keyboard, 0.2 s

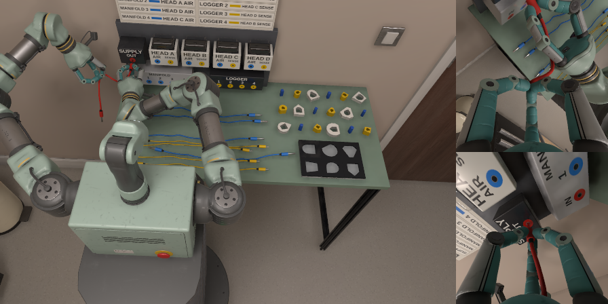R -319 992 983, -15 8 98, -85 49 -17, 8, tips 0 -15 147, 8 5 145, -9 7 147. L -411 958 901, 42 91 -1, 90 -42 -11, 0, tips 0 6 133, 10 -7 134, -6 -4 134. Base. Camera 2035, 4 85 53, 100 -5 0

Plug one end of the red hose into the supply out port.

R> w5 x8 thumb 0 4 -2 index -5 -3 -4 middle 5 -3 -4 L> w4 x1 thumb 0 -3 -3 index -5 3 -4 middle 5 2 -4
